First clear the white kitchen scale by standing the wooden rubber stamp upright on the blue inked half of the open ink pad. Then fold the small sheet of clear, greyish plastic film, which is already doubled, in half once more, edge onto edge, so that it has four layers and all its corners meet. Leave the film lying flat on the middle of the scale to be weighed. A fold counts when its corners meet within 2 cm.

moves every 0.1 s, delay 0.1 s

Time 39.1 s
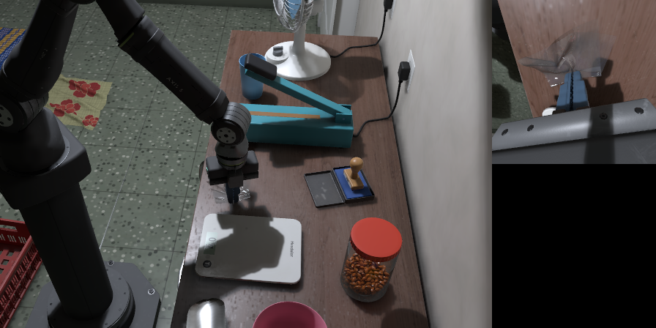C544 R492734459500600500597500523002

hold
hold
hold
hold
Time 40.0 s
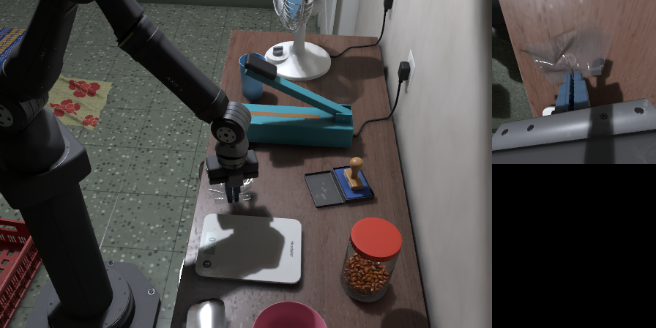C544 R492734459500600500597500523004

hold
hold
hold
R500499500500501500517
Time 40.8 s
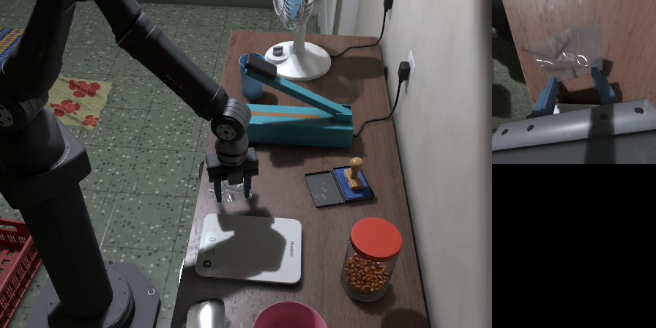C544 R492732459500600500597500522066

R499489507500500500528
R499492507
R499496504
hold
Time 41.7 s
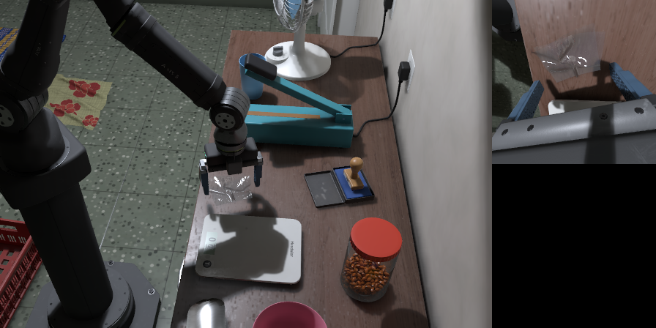C544 R491727461500600500597500523110

R501515497500496500500
R501513498
R500510499500499500500
hold
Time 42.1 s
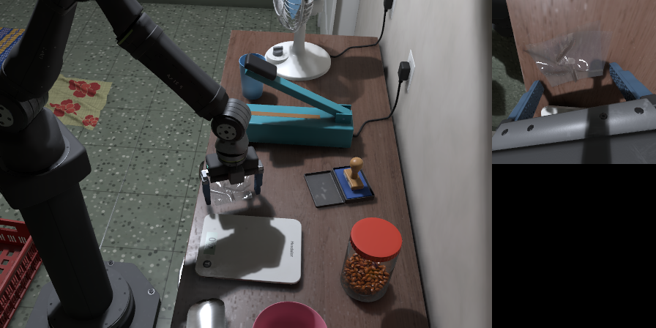C544 R492733460500600500596500529110

R500502500
hold
R500501500500500500496
hold
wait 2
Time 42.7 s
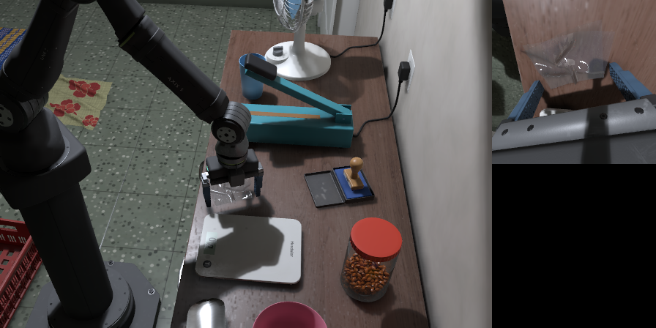C544 R492735460500600500596500529110

R500501500500500500496
hold
R500501500500500500496
hold
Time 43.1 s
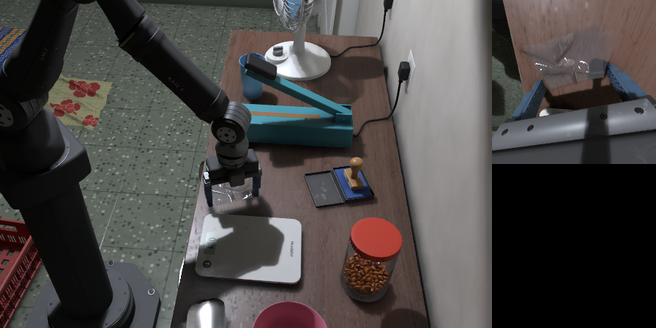C544 R492735460500600500596500529102

R500501500500500500496
hold
R500501500500500500496
hold
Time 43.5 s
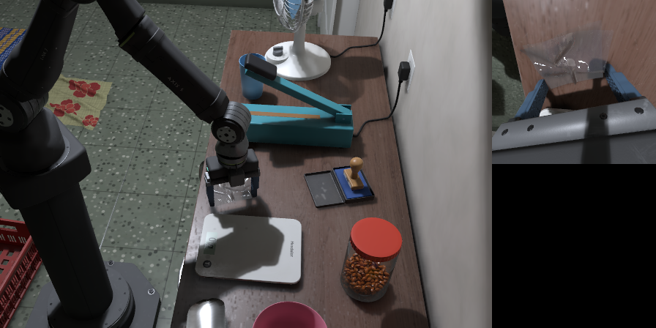C544 R492735460500600500596500529093

R500501500500500500496
hold
R500501500500500500497
hold
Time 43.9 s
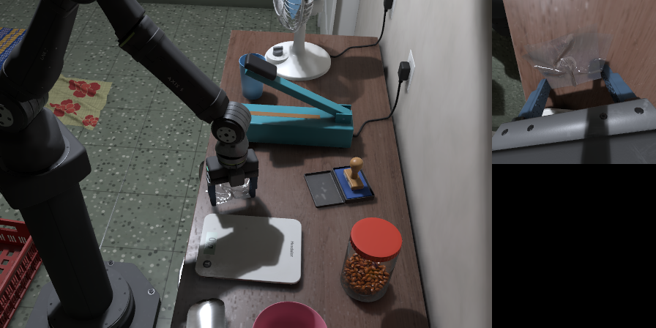C544 R492735460500600500596500529085

R500501500500500500496
hold
R500501500500500500497
hold
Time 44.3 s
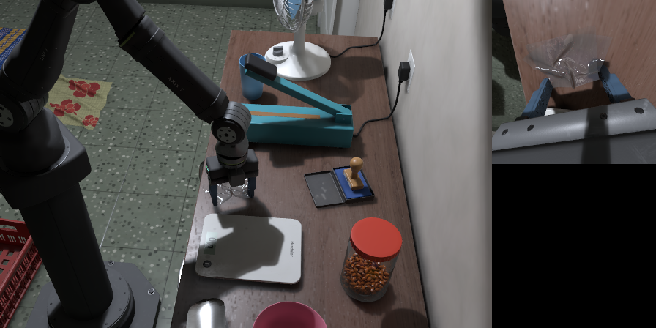C544 R492735460500600500596500529078

hold
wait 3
R499500501500501500518
R499498501500501500535
R498496502500500500500
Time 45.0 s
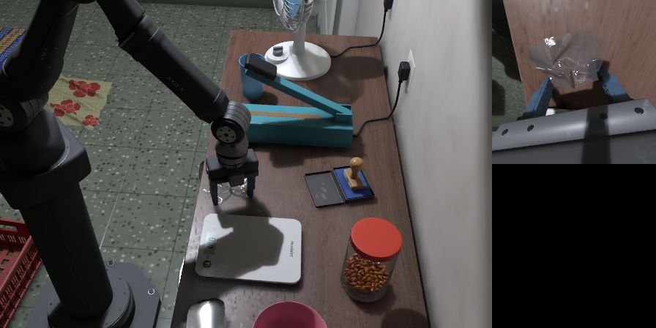C544 R492735460500600500596500529075

R498495501
R499497501
hold
hold
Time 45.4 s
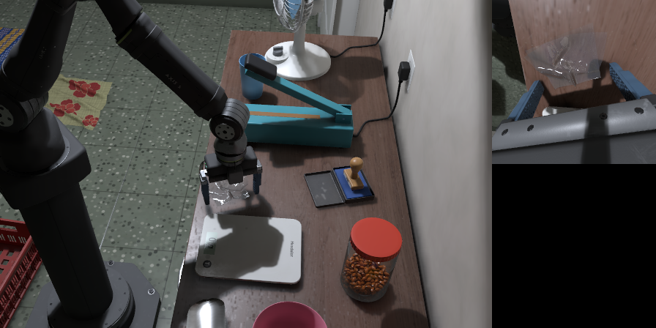C544 R491733460500600500596500529110

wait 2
R498500504500499500500
R497500507500498500500
R496501510500497500500
R496502510500497500500
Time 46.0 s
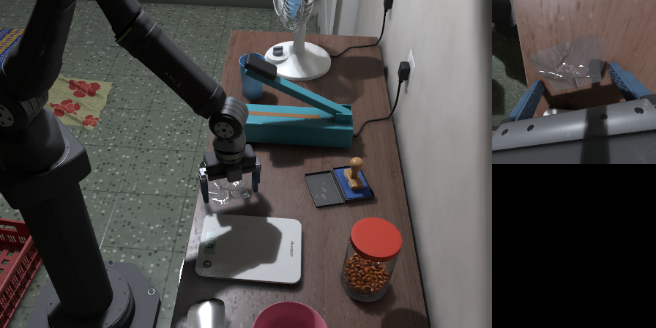C544 R490733462500600500595500531110

R497503507
R498505503
R499504501
hold
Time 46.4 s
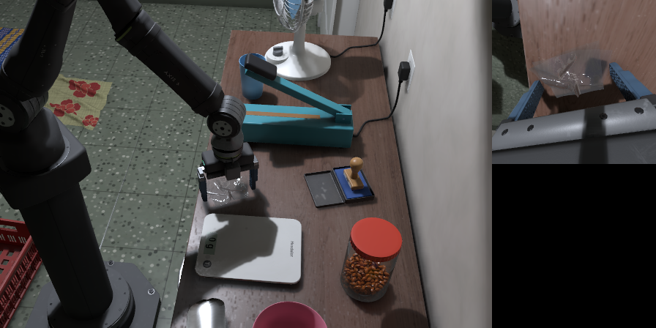C544 R489735465500600500594500533110

hold
R500501501500500500496
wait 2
R500501500
R500501500500500500496
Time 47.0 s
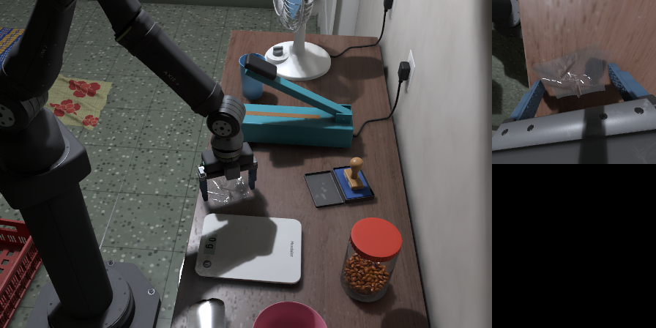C544 R489735465500600500594500533106

hold
R500501500500500500496
hold
hold
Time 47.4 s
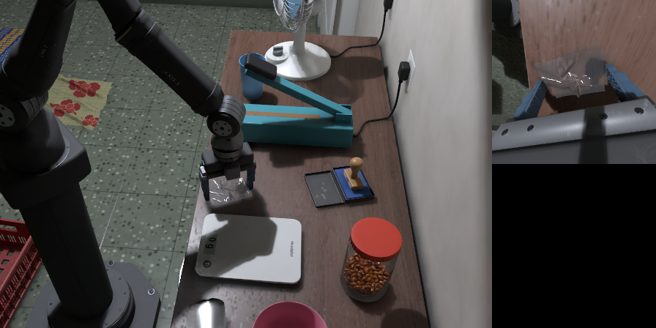C544 R489735465500600500594500533098

hold
R500501500500500500496
hold
R500501500500500500497
hold
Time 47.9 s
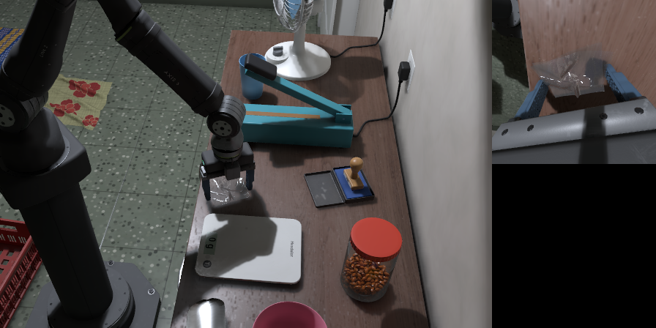C544 R489735465500600500594500533093

R500501500500500500496
hold
hold
hold
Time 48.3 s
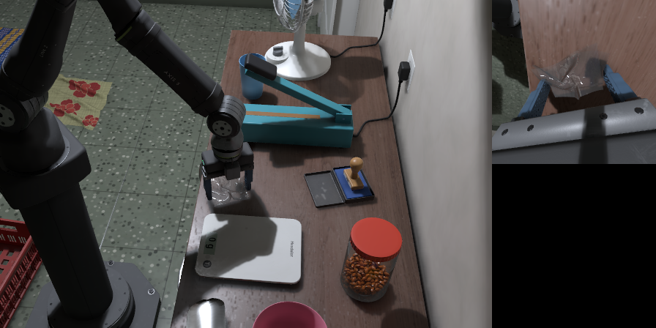C544 R489735465500600500594500533086

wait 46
R500501500500500500496
hold
hold
hold
R500501500500500500497
hold
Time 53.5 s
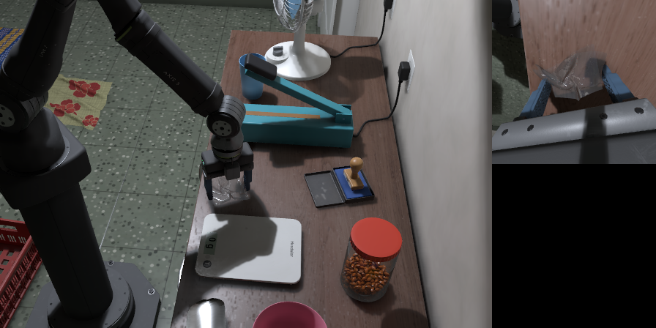C544 R489735465500600500594500533082

hold
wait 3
R501500499500500500511
R501499498500500500521
R501498498
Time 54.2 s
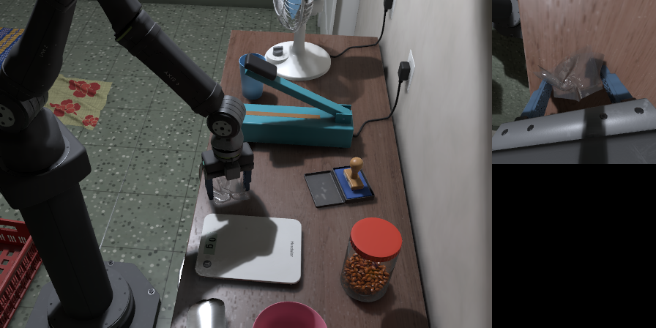C544 R489735465500600500594500533079

hold
hold
R499500500500500500510
hold
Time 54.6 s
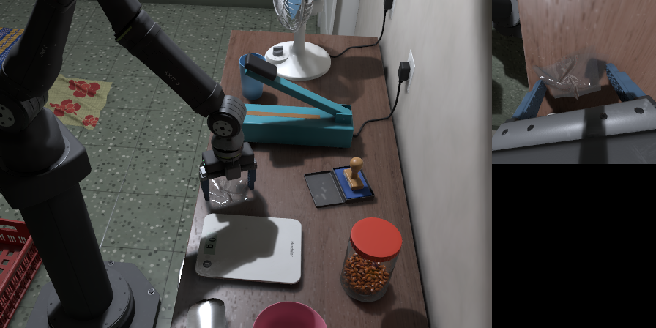C544 R490734464500600500594500533109

R500500500
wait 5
R501500496
R501500491500500500496
R502499486
